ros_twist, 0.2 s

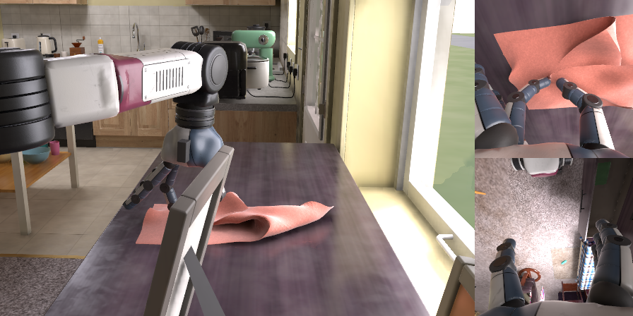R 454 73 1229, 0 0 -100, 0 100 0, 126, tips 0 -75 145, 23 74 147, 0 74 147, -23 74 147. L -143 723 1071, -2 -6 -100, 21 98 -6, 8, tips 0 13 145, 23 -102 129, 0 -13 146, -23 -98 133. Camera 606 828 1382, -96 -4 -28, -4 100 1

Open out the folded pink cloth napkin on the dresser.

right_twist: {linear: {x: 0.000, y: 0.000, z: 0.000}, angular: {x: 0.00, y: 0.00, z: 0.00}}
right_gripper: {position: 0.126}
right_thumb: {thumb_x: 0.000, thumb_y: 0.000, thumb_z: 0.000}
right_index: {index_x: 0.000, index_y: 0.000, index_z: 0.000}
right_middle: {middle_x: 0.000, middle_y: 0.000, middle_z: 0.000}
right_ring: {ring_x: 0.000, ring_y: 0.000, ring_z: 0.000}
left_twist: {linear: {x: 0.000, y: 0.000, z: -0.002}, angular: {x: 0.00, y: 0.00, z: 0.00}}
left_gripper: {position: 0.000}
left_thumb: {thumb_x: 0.000, thumb_y: -0.013, thumb_z: 0.000}
left_index: {index_x: 0.000, index_y: 0.000, index_z: 0.000}
left_middle: {middle_x: 0.000, middle_y: 0.011, middle_z: 0.000}
left_ring: {ring_x: 0.000, ring_y: 0.000, ring_z: 0.000}
